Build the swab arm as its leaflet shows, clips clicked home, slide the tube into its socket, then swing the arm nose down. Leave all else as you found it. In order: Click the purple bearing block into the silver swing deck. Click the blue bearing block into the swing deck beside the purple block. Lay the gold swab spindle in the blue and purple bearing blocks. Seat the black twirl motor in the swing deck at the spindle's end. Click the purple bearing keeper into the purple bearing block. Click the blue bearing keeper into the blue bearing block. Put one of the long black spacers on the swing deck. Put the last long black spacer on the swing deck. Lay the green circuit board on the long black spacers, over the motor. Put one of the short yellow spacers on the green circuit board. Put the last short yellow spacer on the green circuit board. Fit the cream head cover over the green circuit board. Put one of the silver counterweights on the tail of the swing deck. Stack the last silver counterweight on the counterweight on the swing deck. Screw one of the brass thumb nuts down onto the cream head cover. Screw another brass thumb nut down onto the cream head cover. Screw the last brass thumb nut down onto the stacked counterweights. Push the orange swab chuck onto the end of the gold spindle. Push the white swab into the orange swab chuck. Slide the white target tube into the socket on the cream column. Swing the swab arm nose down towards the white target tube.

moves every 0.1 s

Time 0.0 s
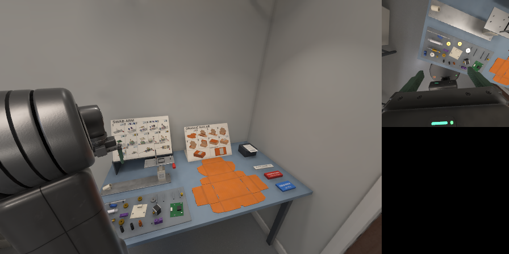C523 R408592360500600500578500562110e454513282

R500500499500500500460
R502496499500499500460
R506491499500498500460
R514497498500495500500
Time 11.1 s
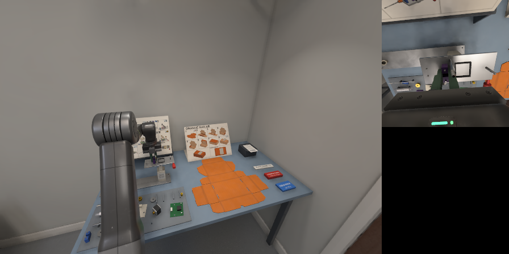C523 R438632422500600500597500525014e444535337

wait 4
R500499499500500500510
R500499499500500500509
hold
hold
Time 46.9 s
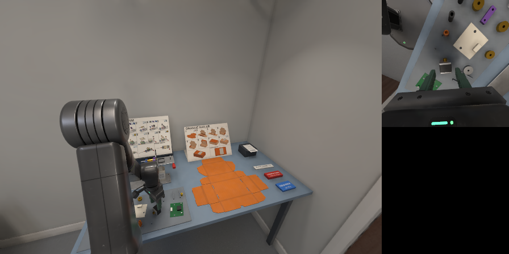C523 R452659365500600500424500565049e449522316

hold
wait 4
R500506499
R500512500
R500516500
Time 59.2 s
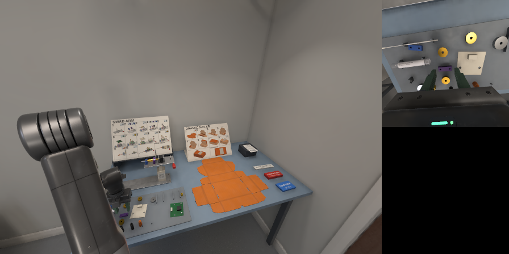C523 R409665362500600500598500520045e426528316

R500512499
R500514499
R500513499
R500510499
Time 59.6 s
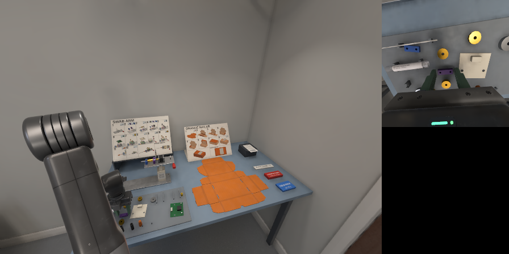C523 R408671362500600500598500520045e423531320

R500507499
hold
R501500499
hold
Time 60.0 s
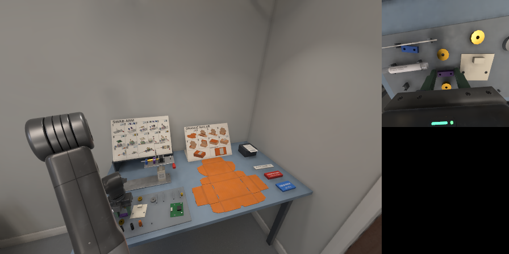C523 R408673362500600500598500520045e421532321

hold
R500499499500500500460
R500499499500500500460
R501500499500500500460
hold
R501499499500500500461
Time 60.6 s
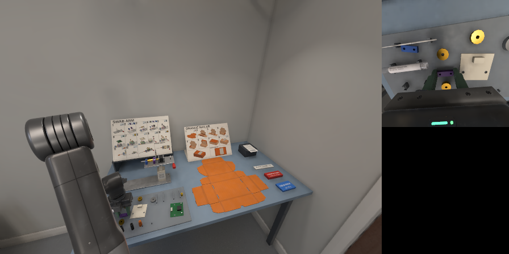C523 R409672362500600500598500520039e422532321

hold
hold
R500500500
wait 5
R501492499
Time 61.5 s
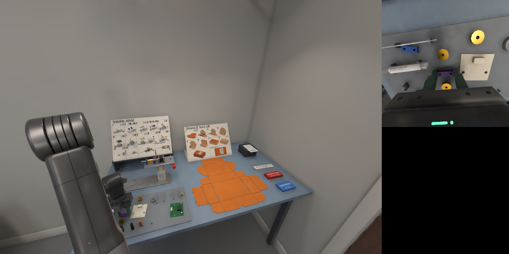C523 R408673362500600500598500520039e421532321

R501483500500499500500
R503473505500493500500
R506466512500486500500
R511460520500479500500
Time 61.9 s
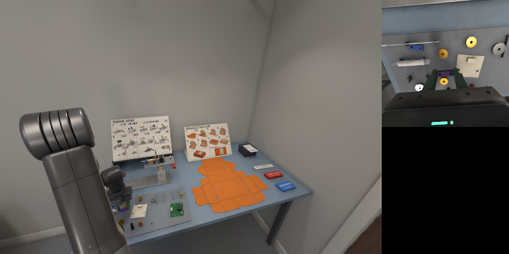C523 R410662364500600500595500530039e428527316

R514458527500473500500
R516458532500470500500
R517459534500470500500
R518461535501470500500
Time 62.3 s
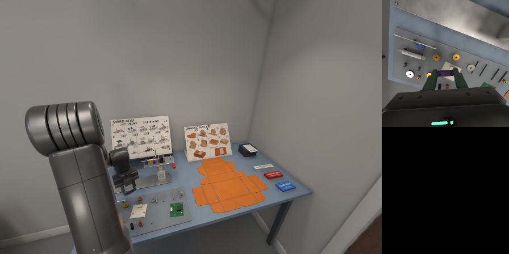C523 R416645377499600499575501566039e437523313

R518462537501470500500
R518463538500470499500
R518464538500470499500
R519466539501470500500
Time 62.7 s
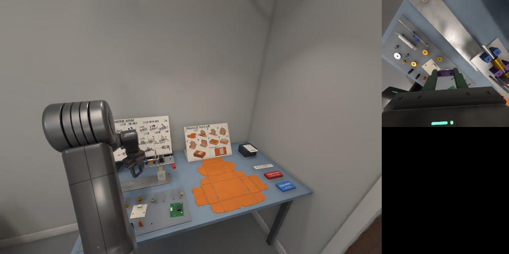C523 R424629393500600500539500592039e442523316

R520466539501470500500
R520468540500470500500
R520471541500470500500
R520480541501473500500
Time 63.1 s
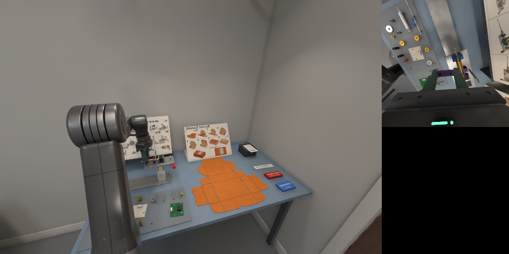C523 R432615411499600499496501600039e444527324

R518491537501478500500
R511510523501487499500
R504525507
R500526498
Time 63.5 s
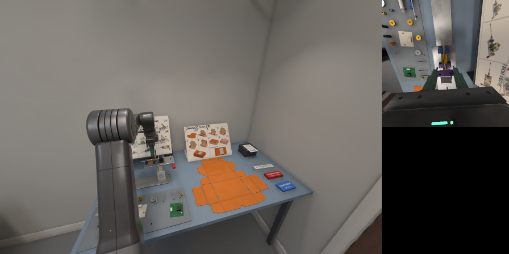C523 R437618421500600500475500597039e445532333

R499518498
R500509499
hold
R500499498
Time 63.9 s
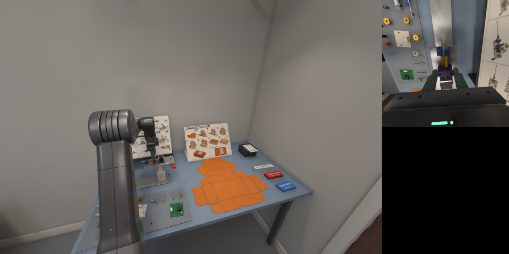C523 R437623422500600500475500597039e444533334

hold
hold
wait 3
R500501499
R500504499500499501500
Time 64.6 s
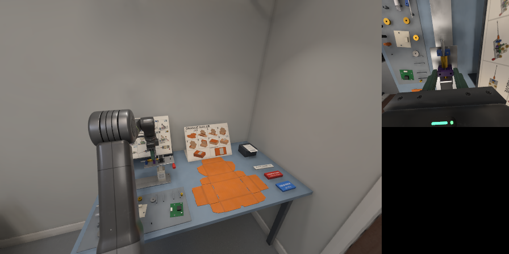C523 R437624422500600500475500597039e444533334

R500505498
R500505498
R500504499
R500503499
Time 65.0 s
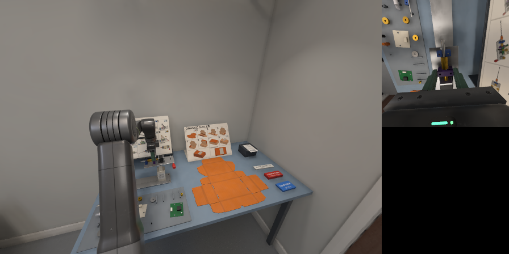C523 R437626421499600500474500597039e444534335

R500501499
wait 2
R500501499
R500503499
R500506499
R500508499
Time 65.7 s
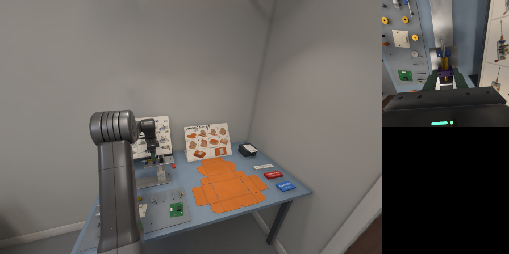C523 R437627422500600501474499597039e444534336

R500511499
R500513499
R500499500500500500500
R500499500
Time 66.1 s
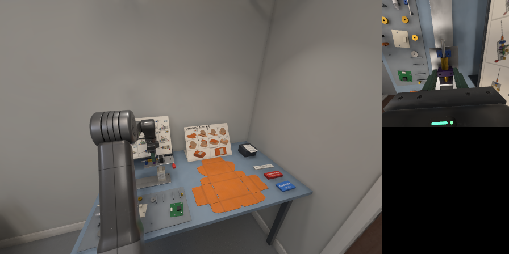C523 R437627422500600501474499597039e444534336

R500499500500500500500
hold
hold
hold
R500499499
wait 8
R500499499500500500511
hold
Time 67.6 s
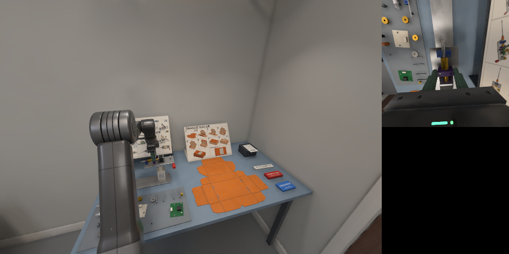C523 R437627421500600500474500597039e444534335

hold
hold
hold
hold
R500495498
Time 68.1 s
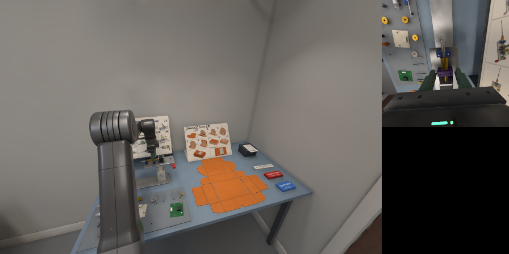C523 R437627421500600500474500597050e444534335

R500488498
R500477499
R500468499
R495467494500497500500
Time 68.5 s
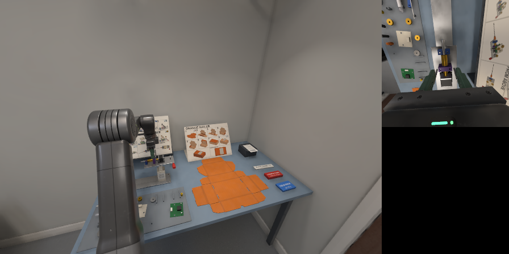C523 R437618421500600500474500597050e445532333

R487472485500493500500
R479485477500488500500
R474503472500484500500
R473516471500482500500
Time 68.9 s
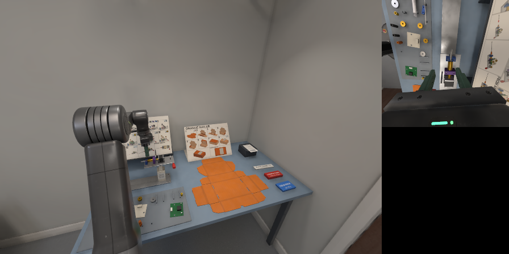C523 R429612413500600500459500591050e443528325

R473521471500481500500
R474523472500481500500
R475524473500481500500
R476526473500481500500
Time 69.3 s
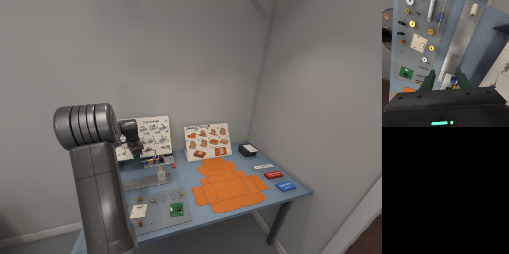C523 R418622402500600500435500576050e439526320

R476526473500481500500
R476526474500481500500
R477527475500481500500
R477528475500481500500
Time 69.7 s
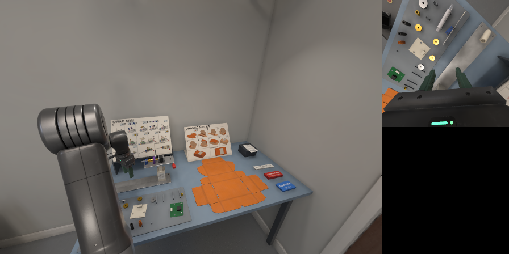C523 R408634391500600500416500555050e434526318

R477528475500481501500
R478528475500481501500
R479529476500481500500
R479530477500481500500
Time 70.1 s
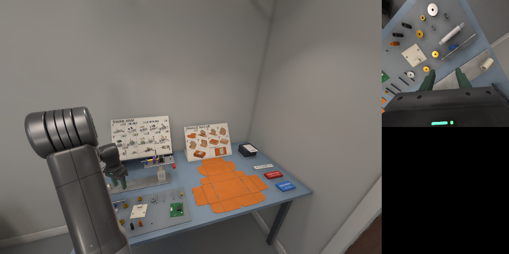C523 R398647381500600500404500529050e427528317

R479531478500481500500
R481530479500483501500
R484528482500485501500
R489524487500489500500
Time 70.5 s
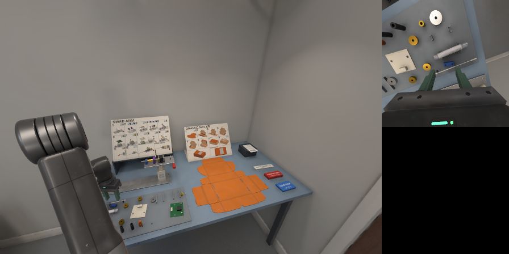C523 R390660373500600500400500504050e419532319

R494518493500494500500
R497511496
hold
hold
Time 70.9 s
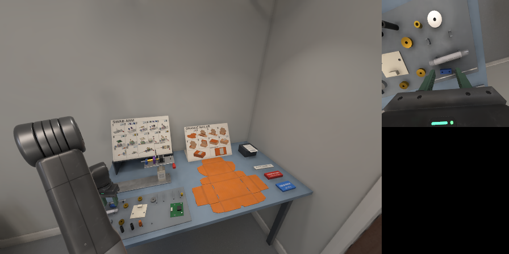C523 R388665371500600500400500498050e415535320

hold
hold
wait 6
R500506499500499500493
R500513499
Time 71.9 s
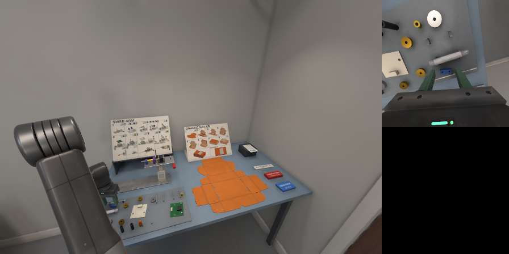C523 R388666371500600500400500498050e415535320

R501515500
R501513500
R501510499
R500507499
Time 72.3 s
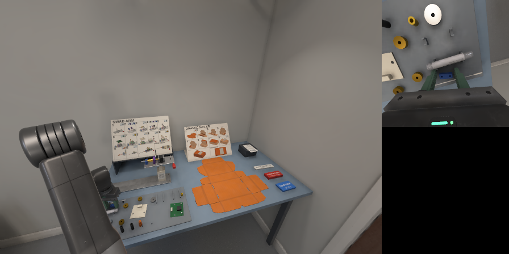C523 R388672371500600500400500498043e412538323

hold
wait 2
R501500499500500500460
R501500499500500500460
R501499500500500500460
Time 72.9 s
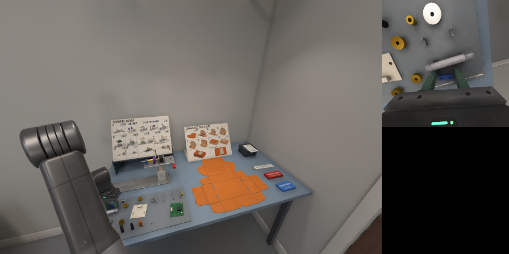C523 R388673371500600500400500498043e412539323

hold
hold
R500500499500500500490
R500500499500500500490
R500500499500500501490
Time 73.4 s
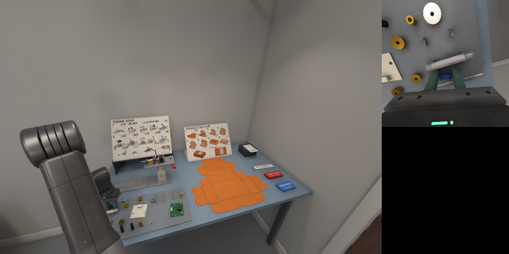C523 R388673371500600500400500498033e412539324

hold
R501500499500500500500
hold
hold
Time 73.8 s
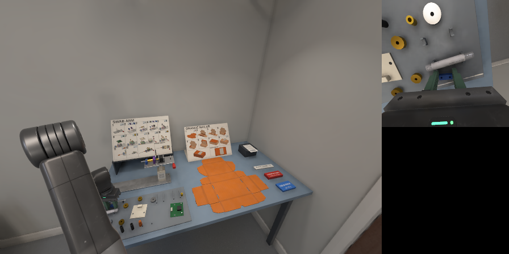C523 R388673371500600500400500498033e412539323

hold
R502499499500497500500
R502498499500494500500
R503497499500492500500
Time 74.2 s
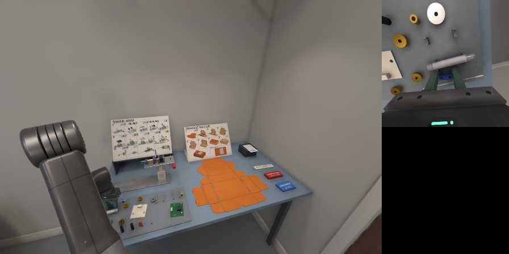C523 R388673371500600500400500492033e412538323

R503496499500492500500
R503495499500493500500
R502494499500495500500
R502492499500497500500
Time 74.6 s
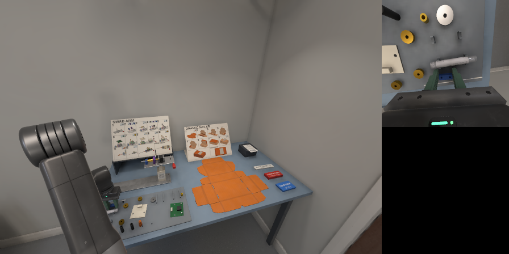C523 R389671371500600500402500483033e413537322

R501490499
R501489499
R500487499
R500484500500501500500
